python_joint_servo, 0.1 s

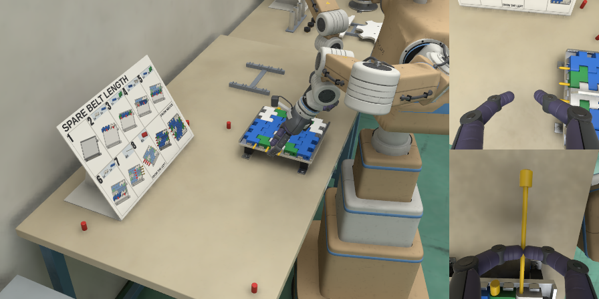R joints 102 -4 -107 119 -68 1 49, 241 -53 911, 0 2 -100, -95 30 0, 0, tips 0 -10 130, 0 7 130. L joints 121 53 -118 140 -67 -20 -105, 387 290 1003, 49 -7 -87, -13 -99 0, 28, tips 0 22 146, 0 -22 146. Torso joints 526. Base. Camera 384 1375 1830, 10 -78 -61, -99 -12 0
right.servo_j([1.784, -0.070, -1.870, 2.082, -1.190, 0.009, 0.859])
right.gripper.move(0.000)
right.move_thumb(0.000, -0.010, 0.130)
right.move_index(0.000, 0.007, 0.130)
left.servo_j([2.114, 0.922, -2.062, 2.442, -1.170, -0.353, -1.826])
left.gripper.move(0.028)
left.move_thumb(0.000, 0.022, 0.146)
left.move_index(0.000, -0.022, 0.146)
torso.move(0.526)
base.move(0.000, 0.000, 0.000)

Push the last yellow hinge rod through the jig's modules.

right.servo_j([1.783, -0.086, -1.867, 2.057, -1.191, 0.015, 0.851])
right.move_thumb(0.000, -0.006, 0.127)
right.move_index(0.000, 0.002, 0.127)
left.servo_j([2.114, 0.923, -2.061, 2.442, -1.169, -0.353, -1.827])
left.move_thumb(0.000, 0.023, 0.146)
